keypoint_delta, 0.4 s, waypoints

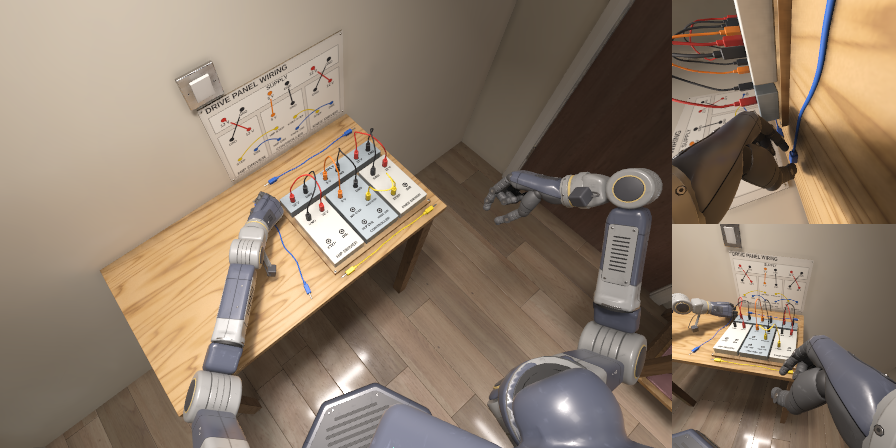R 308 722 392, -48 85 -22, -49 -5 87, 10, tips 15 29 124, 15 65 126, 6 44 75, -10 40 66, -21 39 60. L -244 939 536, -52 57 63, -77 0 -64, 10, tips 15 -29 124, 15 -65 126, 6 -43 74, -10 -40 66, -22 -39 59. Base. Camera 957, -3 89 45, 100 3 0

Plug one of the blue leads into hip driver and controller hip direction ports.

R400494511507506510512507503t500500500i500500500m500500500r500500500l500500500 L501509500506500505491500493t500493500i501510500m500500500r500500500l501500501
